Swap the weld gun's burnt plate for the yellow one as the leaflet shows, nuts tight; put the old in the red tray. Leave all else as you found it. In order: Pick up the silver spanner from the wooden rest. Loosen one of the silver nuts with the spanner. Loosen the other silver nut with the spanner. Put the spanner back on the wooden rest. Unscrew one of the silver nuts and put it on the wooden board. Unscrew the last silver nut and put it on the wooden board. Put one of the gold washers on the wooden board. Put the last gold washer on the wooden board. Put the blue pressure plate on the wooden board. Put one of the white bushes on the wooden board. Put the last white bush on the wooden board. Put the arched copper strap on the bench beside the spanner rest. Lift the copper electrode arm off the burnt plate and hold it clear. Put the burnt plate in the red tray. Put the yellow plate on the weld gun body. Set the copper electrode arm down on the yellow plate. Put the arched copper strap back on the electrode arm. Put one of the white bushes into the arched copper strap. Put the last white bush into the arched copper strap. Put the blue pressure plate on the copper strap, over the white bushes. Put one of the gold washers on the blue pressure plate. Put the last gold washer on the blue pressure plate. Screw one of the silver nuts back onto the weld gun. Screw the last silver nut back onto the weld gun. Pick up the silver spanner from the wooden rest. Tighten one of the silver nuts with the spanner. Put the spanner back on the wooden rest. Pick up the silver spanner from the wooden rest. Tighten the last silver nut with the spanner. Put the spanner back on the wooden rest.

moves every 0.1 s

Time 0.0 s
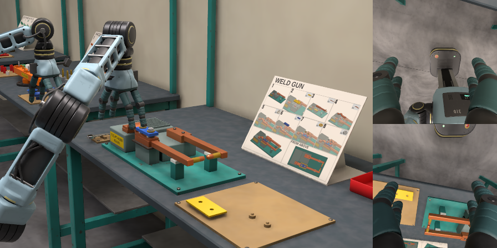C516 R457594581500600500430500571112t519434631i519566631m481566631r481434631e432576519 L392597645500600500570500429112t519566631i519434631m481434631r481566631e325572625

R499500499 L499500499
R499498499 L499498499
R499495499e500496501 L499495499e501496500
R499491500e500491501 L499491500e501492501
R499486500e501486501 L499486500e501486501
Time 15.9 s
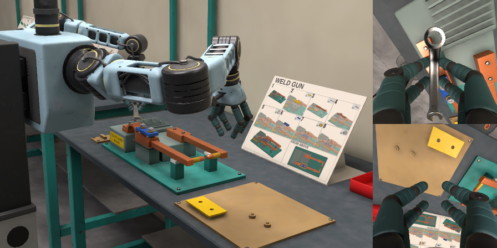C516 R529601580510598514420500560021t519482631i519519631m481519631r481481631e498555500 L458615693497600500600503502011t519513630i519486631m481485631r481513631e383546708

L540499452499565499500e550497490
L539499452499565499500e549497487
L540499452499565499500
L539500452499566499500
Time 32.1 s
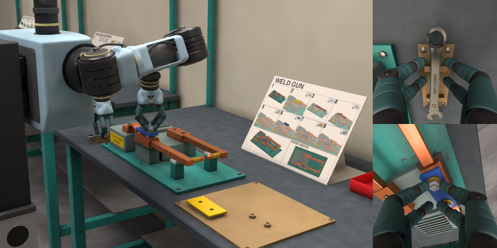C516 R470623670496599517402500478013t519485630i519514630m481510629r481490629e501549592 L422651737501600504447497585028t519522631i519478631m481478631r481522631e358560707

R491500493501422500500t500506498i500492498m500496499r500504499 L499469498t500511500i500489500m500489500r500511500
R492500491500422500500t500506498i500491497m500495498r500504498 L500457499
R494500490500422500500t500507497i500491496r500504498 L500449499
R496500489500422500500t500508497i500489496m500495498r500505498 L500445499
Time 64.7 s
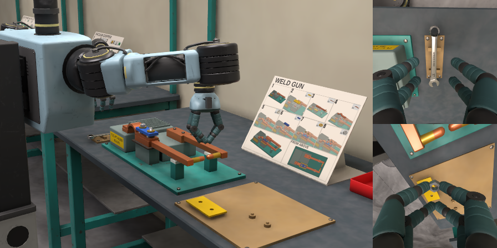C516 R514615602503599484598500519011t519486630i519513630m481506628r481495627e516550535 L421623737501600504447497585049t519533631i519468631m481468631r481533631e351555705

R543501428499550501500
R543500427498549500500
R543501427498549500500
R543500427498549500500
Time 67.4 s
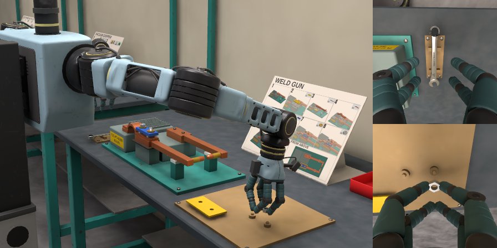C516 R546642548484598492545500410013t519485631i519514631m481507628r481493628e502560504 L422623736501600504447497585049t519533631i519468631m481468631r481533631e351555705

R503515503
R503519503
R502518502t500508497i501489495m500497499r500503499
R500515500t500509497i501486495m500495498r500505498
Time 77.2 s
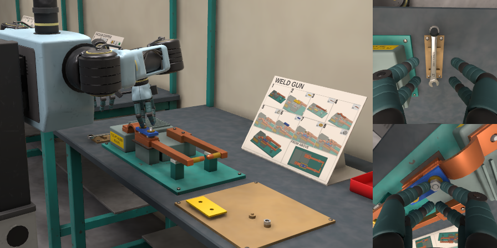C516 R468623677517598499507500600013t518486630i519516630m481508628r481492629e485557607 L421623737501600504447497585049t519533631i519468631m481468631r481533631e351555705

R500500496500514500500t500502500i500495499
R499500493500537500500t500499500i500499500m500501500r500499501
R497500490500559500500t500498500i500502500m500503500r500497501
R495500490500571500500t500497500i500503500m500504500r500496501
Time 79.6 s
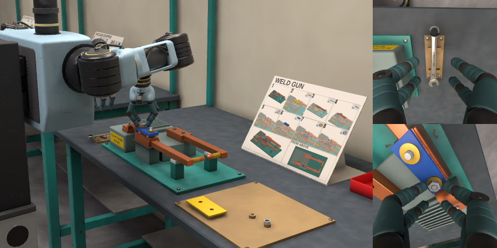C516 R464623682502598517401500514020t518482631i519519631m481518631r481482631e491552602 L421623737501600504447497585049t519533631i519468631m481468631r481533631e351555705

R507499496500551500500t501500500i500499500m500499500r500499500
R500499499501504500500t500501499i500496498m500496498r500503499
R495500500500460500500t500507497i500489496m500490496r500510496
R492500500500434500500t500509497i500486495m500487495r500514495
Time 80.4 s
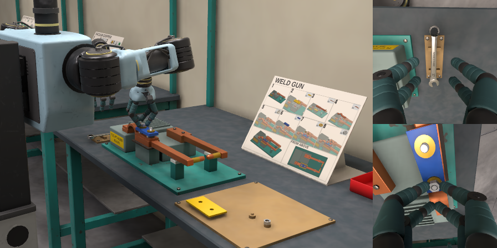C516 R462623681492599515411500454013t519485630i519515630m481506627r481493627e492556602 L421623737501600504447497585049t519533631i519468631m481468631r481533631e351555705

R492499491501422500500
R494500489501422500500
R496500488501422500500
R498500488500422500500
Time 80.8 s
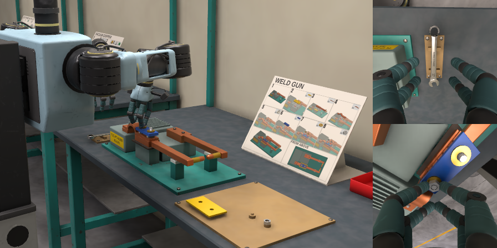C516 R460623678483598504480500402013t519485630i519514630m481506627r481493627e490559603 L421623737501600504447497585049t519533631i519468631m481468631r481533631e351555705

R501499488500422500500
R503499488500422500500
R504500489500422500500
R506500490500422500500
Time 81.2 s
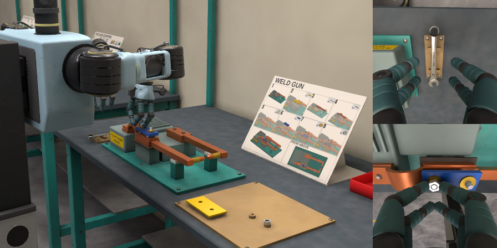C516 R461623675486598489564500423013t519485630i519514630m481506627r481493627e486561606 L421623737501600504447497585049t519533631i519468631m481468631r481533631e351555705

R508500492500422500500
R509500494500421500500
R510500496500421499500
R510499499500422499500
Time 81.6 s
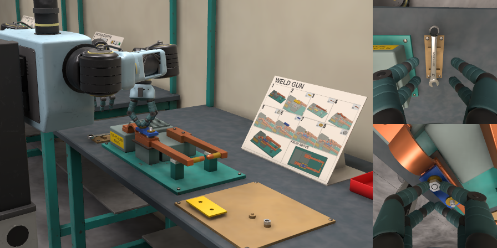C516 R464623673500599483600501502013t519486630i519514630m481506627r481493627e482560608 L421623737501600504447497585049t519533631i519468631m481468631r481533631e351555705

R509499501500422499500
R508500503500422500500
R507500505500422500500
R505500506500422500500
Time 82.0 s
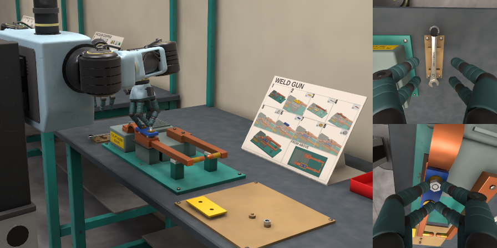C516 R467623675513599489562500579013t519486630i519515630m481506627r481493627e483558608 L421623737501600504447497585049t519533631i519468631m481468631r481533631e351555705

R503499505501435499500
R502499503501458499500
hold
hold
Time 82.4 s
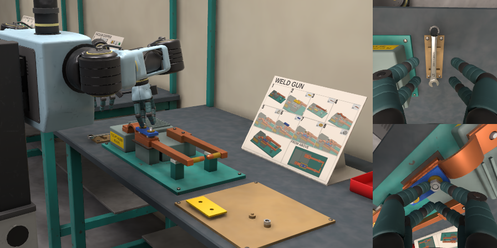C516 R468623677517598499509500600013t519486630i519515630m481506627r481493627e485557607 L421623737501600504447497585049t519533631i519468631m481468631r481533631e351555705

R500500498
hold
R500500497500504500500t500504498i500490496m500498499r500502499
R499500494500525500500t500501500i500497499m500499500r500501500
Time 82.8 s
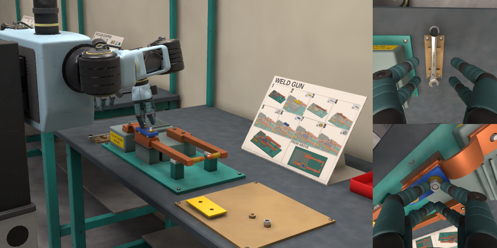C516 R468623677517598499509500600013t519486630i519515630m481506627r481493627e485557607 L421623737501600504447497585049t519533631i519468631m481468631r481533631e351555705

R498500491500549500500t500499500i500501500m500501500r500499500
R496500490500567500500t500497500i500503500m500503500r500497500
R494499490500574500500
R492499491500577500500
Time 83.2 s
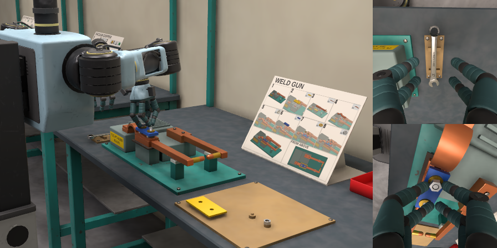C516 R467623675513599489566500575019t519484630i519518631m481508627r481491628e483558608 L421623737501600504447497585049t519533631i519468631m481468631r481533631e351555705

R491499493500577500500
R490500495500578500500i500499500m500503501r500498501
R490500497500578500500t500499501m500506502r500495502
R490499500500578500500i500500501m500507503r500493503
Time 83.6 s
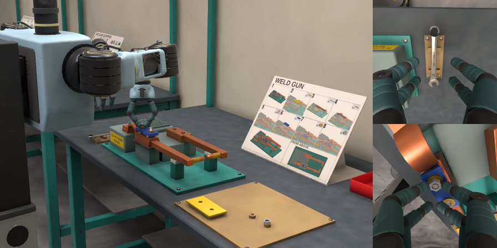C516 R463624673499599483600500495019t519483630i519518631m481511628r481489628e482560608 L421623737501600504447497585049t519533631i519468631m481468631r481533631e351555705

R491499502500578500500t500499501m500507502
R492499504500577500500m500505502r500496502
R493499505500578501500t500499500
R494499507500578501500r500498501
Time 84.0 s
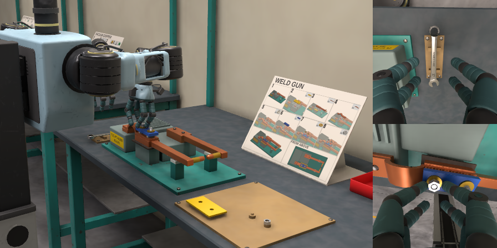C516 R460623675487599490559500420020t519482631i519519632m481518631r481483631e486561606 L421623737501600504447497585049t519533631i519468631m481468631r481533631e351555705

R496499508500578501500
R499499508500578501500r500499500
R501499508500578501500e511490493
R503499508500578501500e508489495
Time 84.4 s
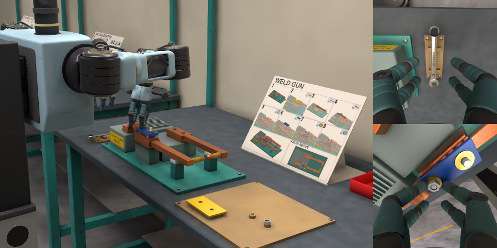C516 R460623679483598505474500403021t519481631i519519632m481518631r481482631e491560603 L421623737501600504447497585049t519533631i519468631m481468631r481533631e351555705

R505499507500578500500
R507499505500578500500
R508499503500578501500
R510500501500577501500
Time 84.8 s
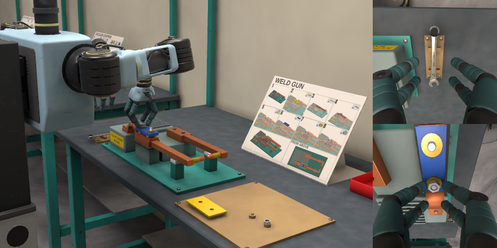C516 R462623681493599516409500459021t519481631i519519632m481518631r481482631e492555602 L421623737501600504447497585049t519533631i519468631m481468631r481533631e351555705

R510499500500577501500t500504500i500496499m500496500r500504500
R510499497500578500500t500502500i500494498m500496499r500505499
R509499496500570500500t500504500i500496500m500497500r500503500
R503499497501529500500t500502499i500496499m500497499r500503499
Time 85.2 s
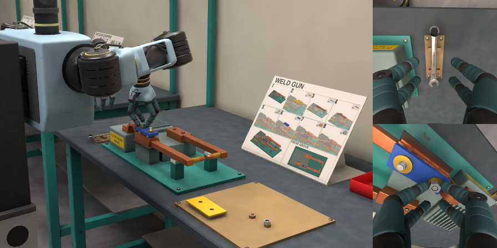C516 R465623681507599515410500544017t519484631i519516631m481515631r481485631e490551603 L421623737501600504447497585049t519533631i519468631m481468631r481533631e351555705

R498499500500481500500t500504498i500491497m500493497r500507497
R493499500500444500500t500507497i500487494m500489495r500511495
R491499500500428500500m500491496
R490499498501423500500t500507498i500487495m500493498r500507498
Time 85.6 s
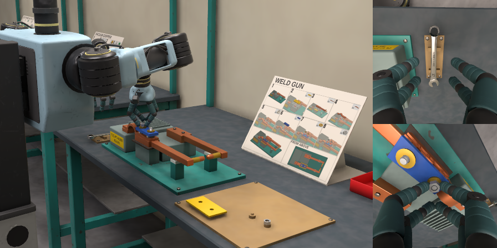C516 R464623682501599517400500507013t519485630i519514630m481507627r481493627e491553602 L421623737501600504447497585049t519533631i519468631m481468631r481533631e351555705

R490499496501422500500m500496499
R491499493501422500500
R492499492501422500500
R494499490501422500500
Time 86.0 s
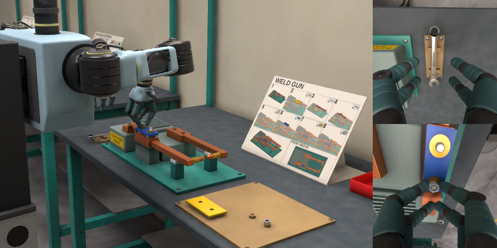C516 R461623680487599512431500427013t519485630i519514630m481507628r481494628e492557602 L421623737501600504447497585049t519533631i519468631m481468631r481533631e351555705

R495499489501422500500
R497499488500422500500
R499499488500422500500
R501499488500422500500i500490496m500497499r500503499
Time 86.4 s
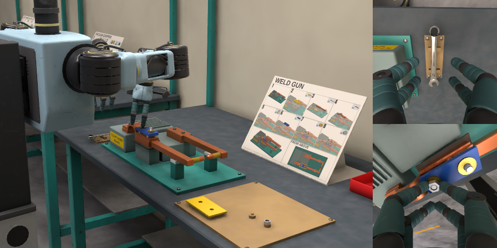C516 R460623677483598497514500401013t519485630i519514630m481507628r481494628e489560604 L421623737501600504447497585049t519533631i519468631m481468631r481533631e351555705

R503499489501422500500
R505499490501422500500
R507499491500422500500m500498499r500502499
R508499493500422500500t500506498i500490497
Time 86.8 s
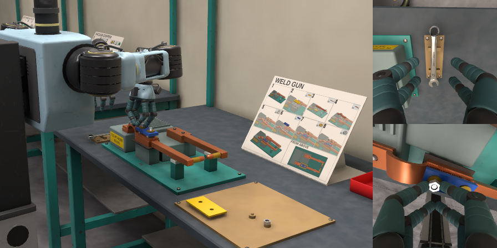C516 R462623674491599486586501448013t519485630i519514630m481507628r481494628e484560607 L421623737501600504447497585049t519533631i519468631m481468631r481533631e351555705

R509499495500421499500t499505498i500491497r500501499
R510499497500421499500m500499499
R510499499500421499500m500499500
R509499502500422500500
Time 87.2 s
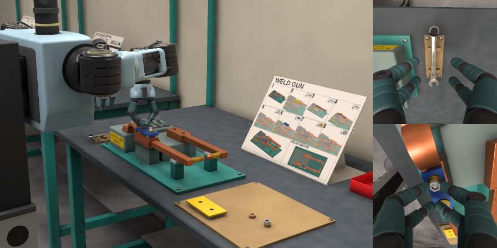C516 R465623674506599484594500535013t518486630i519515631m481507628r481493628e482559609 L421623737501600504447497585049t519533631i519468631m481468631r481533631e351555705

R508499504500422500500t500505498i500488496m500497499r500503499
R506499505501422500500i500487495
R504499506501426499500
R502499504501446499500
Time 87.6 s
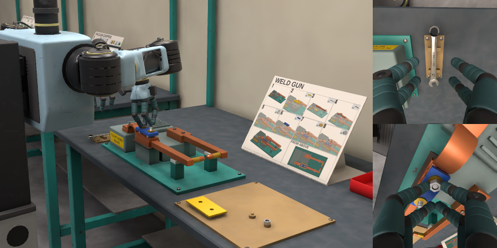C516 R468623676516599494533500594013t519486630i519515631m481507628r481493628e484557607 L421623737501600504447497585049t519533631i519468631m481468631r481533631e351555705

Ri500488496
hold
R500499498500497500500
hold
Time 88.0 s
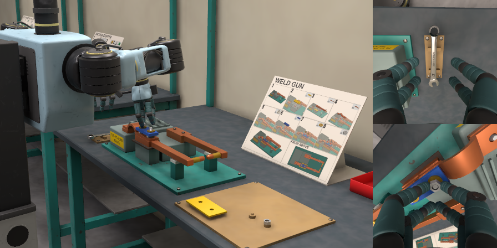C516 R468623677517599499508500600013t519486630i519515631m481507628r481493628e485557607 L421623737501600504447497585049t519533631i519468631m481468631r481533631e351555705

hold
hold
R499500494500525500500t500502500i500494498m500499500r500501500
R498500491500550500500t500499500i500499500m500501500r500501500
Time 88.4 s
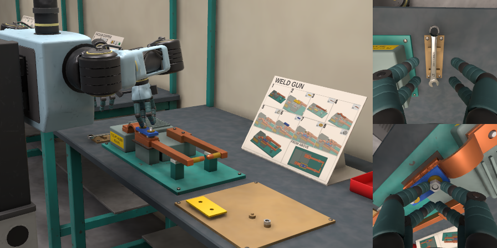C516 R468623677517599497520500598013t518486630i519515631m481507628r481493628e485557607 L421623737501600504447497585049t519533631i519468631m481468631r481533631e351555705

R496500489500569500500t500498500i500502500m500502500r500498500
R494499489500576500500t500497500i500503500m500503500r500497500
R493499491500577500500
R491499493500578500500
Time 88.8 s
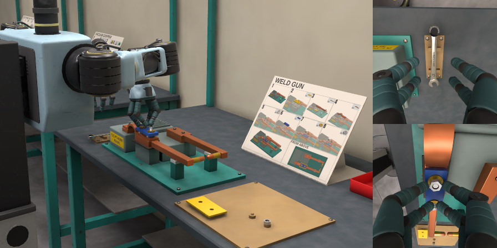C516 R466623674508599485587500549020t518483630i519519631m481510628r481491628e483559608 L421623737501600504447497585049t519533631i519468631m481468631r481533631e351555705

R490500495499578500500t500501500m500502500r500498500
R490500497499578500500t500500501m500505501r500494501
R490499500500577500500t500499501m500507502r500493502
R491499502500577500500r500493502
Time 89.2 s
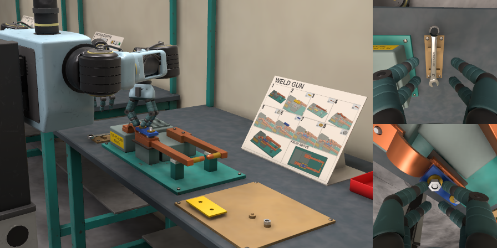C516 R462623674493599484593500463020t518482631i519519631m481515629r481485630e483560608 L421623737501600504447497585049t519533631i519468631m481468631r481533631e351555705

R491499503500578500500t500499500m500504502
R493499505500578500500
R494499507500578500500m500502501
R497499508500578501500
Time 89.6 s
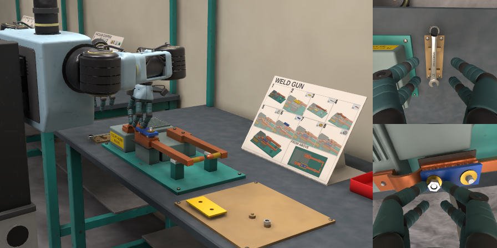C516 R460623676484599495530500405021t518482631i519519631m481518631r481482630e487561605 L421623737501600504447497585049t519533631i519468631m481468631r481533631e351555705

R499499508500578501500
R501500508500578501500e511491492
R503499508500578501500
R505499507500578501500r500499501
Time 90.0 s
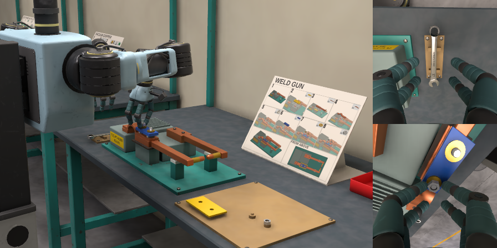C516 R460623680486599510444500417021t518482631i519519631m481518631r481482631e491558602 L421623737501600504447497585049t519533631i519468631m481468631r481533631e351555705

R507499506500578501500
R508499504500578501500
R510499501500578500500
R510499499500578500500t500504500i500496500m500496500r500504500
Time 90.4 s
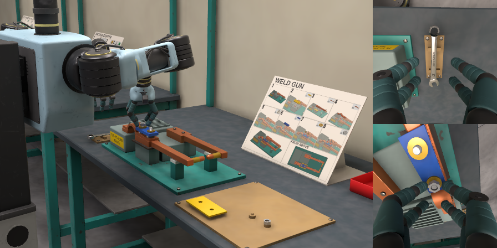C516 R463623682499598517400500491021t518482631i519519631m481518631r481481631e492554602 L421623737501600504447497585049t519533631i519468631m481468631r481533631e351555705

R510499497500578500500t500503499i500494498m500495498r500506498
R509499496500570500500t500503500i500496500m500497500r500504500
R503499498501528500500i500496499m500497499r500504499
R498499500500481500500t500504499i500491497m500493498r500507498
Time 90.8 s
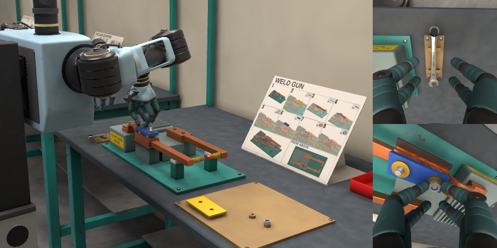C516 R466623681509598515414500550015t519484631i519516631m481514630r481486631e489551604 L421623737501600504447497585049t519533631i519468631m481468631r481533631e351555705

R493499500500444500500t500507497i500487495m500489496r500511495
R491500499500428500500i500490495m500492496r500508496
R490499497501423500500i500489496m500495498
R490499496501422500500t500505498i500490496m500498499r500502499
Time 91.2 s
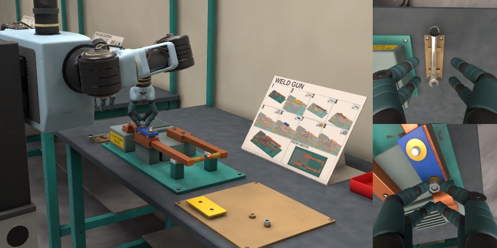C516 R463623682496599516403500474013t519485630i519515630m481507628r481493627e492554602 L421623737501600504447497585049t519533631i519468631m481468631r481533631e351555705

R491499493501422500500t500506498i500489496
R491499492501422500500t500508498i500488496m500496499r500504499
R493499490500422500500
R495499489500422500500
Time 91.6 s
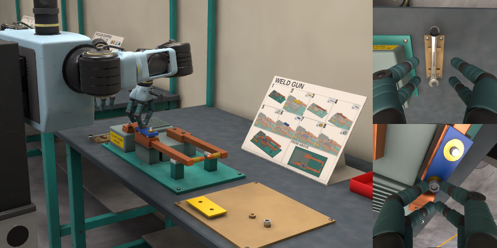C516 R460623679484599507459500409013t519485631i519514631m481507628r481494628e492558602 L421623737501600504447497585049t519533631i519468631m481468631r481533631e351555705

R497499488500422500500
R499499488500422500500t500506498i500491497m500499500r500501500
R501499488501422500500t500504499i500494498m500501501r500499501
R504499488500422500500t500503499i500495498m500503501r500497501
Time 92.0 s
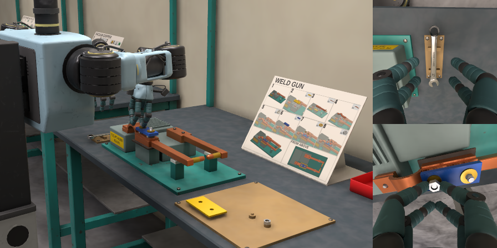C516 R460623676485599492546500411013t519485631i519514631m481508629r481493629e487560605 L421623737501600504447497585049t519533631i519468631m481468631r481533631e351555705

R506499489500422500500t500502499i500497499m500504501r500496501
R507500491500422500500i500498499m500504501r500496501
R509500493500422500500t500502499
R510499495500422500500t500504498i500494498m500499499r500501499
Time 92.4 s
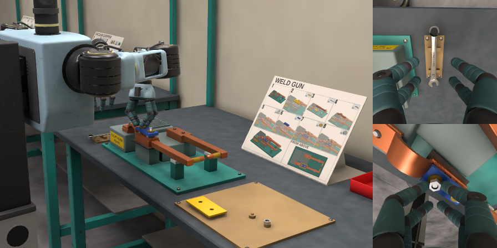C516 R463623673496599483598501480015t519485631i519516631m481511630r481489630e483560608 L421623737501600504447497585049t519533631i519468631m481468631r481533631e351555705

R510499498500422499500t500507498i500488496m500493498r500507498
R510499501500422499500t500508498i500487496m500492497r500508497
R509499503500422500500i500487495m500493497
R508499505500422500500i500488495m500496498
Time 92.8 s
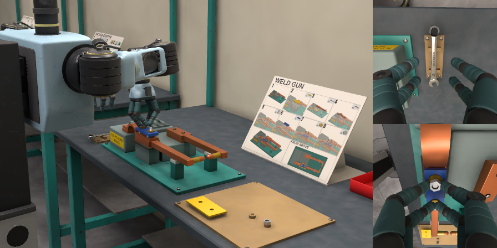C516 R467623674511599487577500563013t519486631i519515631m481507628r481494628e482559608 L421623737501600504447497585049t519533631i519468631m481468631r481533631e351555705

R506499506500422500500t499504499i500491497m500500499r500500499
R504499507501426500500t499502499i501493498m500502501r500498501
R502499505500446500500t500501499i501495498m500504501r500496501
Ri501496499m500504502r500496502
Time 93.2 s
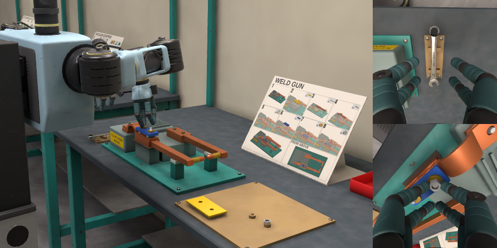C516 R468623677517599498512500599014t519485631i519516631m481509629r481491629e485557607 L421623737501600504447497585049t519533631i519468631m481468631r481533631e351555705

R500499499500489500500t500501500i501496499
Rt500502499i501494498m500501500r500499500
Ri501494498
Ri501494498
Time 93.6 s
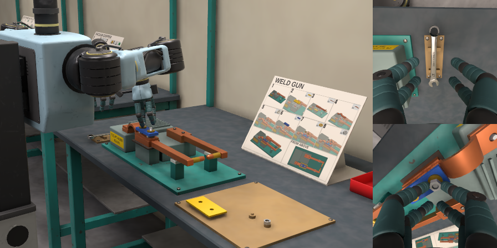C516 R468623677517599499507500600014t519485630i519516631m481511629r481490629e486557606 L421623737501600504447497585049t519533631i519468631m481468631r481533631e351555705

R499500496500513500500t500501500i500497499
R498500493500537500500t500500501i500501500
R496500490500559500500t500498500i500502500m500503501r500497501
R494500490500572500500t500496500i500503500m500504501r500496501
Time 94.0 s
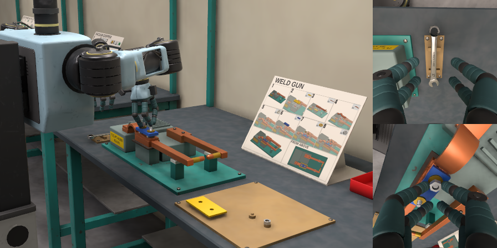C516 R467623675515599492548500588017t519484631i519518632m481512629r481489629e484557607 L421623737501600504447497585049t519533631i519468631m481468631r481533631e351555705

R493499490500576500500t500497500
R492499492500577500500t500499500
R491499494500578500500
R490499496499578500500m500503500r500497500
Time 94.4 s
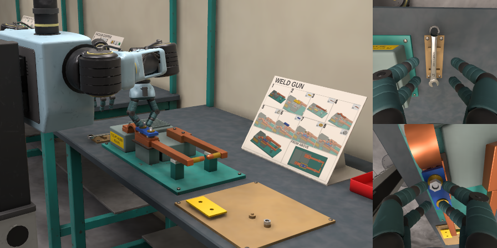C516 R464623673503599483598500518021t519482631i519519632m481514630r481486630e482559608 L421623737501600504447497585049t519533631i519468631m481468631r481533631e351555705

R490499498499578500500t500499501m500504501r500496501
R490499501500578500500
R491500503500578500500t500499500r500497501
R492500504500578500500
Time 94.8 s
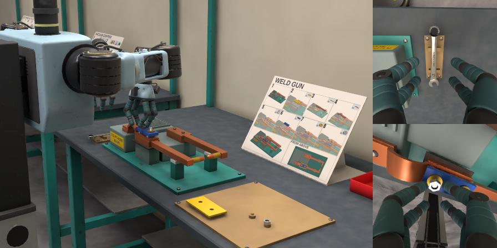C516 R461623674489599487576500435022t519481631i519519632m481518631r481482631e484561607 L421623737501600504447497585049t519533631i519468631m481468631r481533631e351555705

R494499506500578500500m500501500
R495499507500578501500
R497499508500578501500
R500499508500578501500
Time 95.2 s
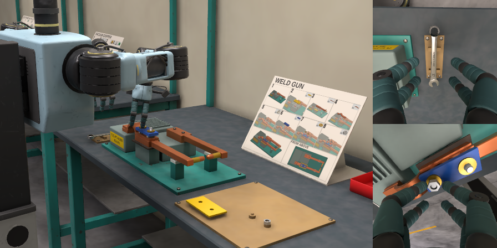C516 R459623678483599501496500400022t519481631i519519632m481518631r481482631e489560604 L421623737501600504447497585049t519533631i519468631m481468631r481533631e351555705

R503499508500578501500
R504499508500577501500e507488495
R506499506500578501500
R507499505500578501500
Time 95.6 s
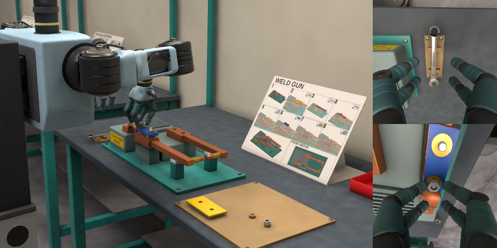C516 R461623681490598514420500440022t519481631i519519632m481519631r481482631e492557602 L421623737501600504447497585049t519533631i519468631m481468631r481533631e351555705

R509499502500578500500
R510499501500578500500
R510499498500578500500t500501500i500497499m500499500r500502500
R510500496500578500500t500504499i500492497m500494498r500507498
